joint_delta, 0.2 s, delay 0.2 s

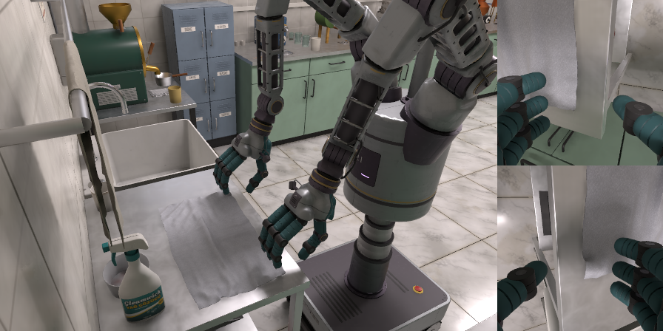R joints -17 54 -29 133 -7 -27 6, 588 -212 904, 40 0 -92, 92 0 40, 96, tips 0 -63 232, 37 60 234, 0 60 234, -37 60 235. L joints 8 50 1 133 30 -34 -42, 591 191 906, 41 1 -91, -91 0 -41, 95, tips 0 63 232, 37 -60 234, 0 -60 234, -37 -60 235. Torso joints 256. Camera 1034 856 1695, -36 -78 -52, -91 42 0

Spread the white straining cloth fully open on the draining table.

R511524506491501484501501t500500500i500500500m500500500r500500500 L516525505491482486506501t500500500i500501500m500500500r500501500
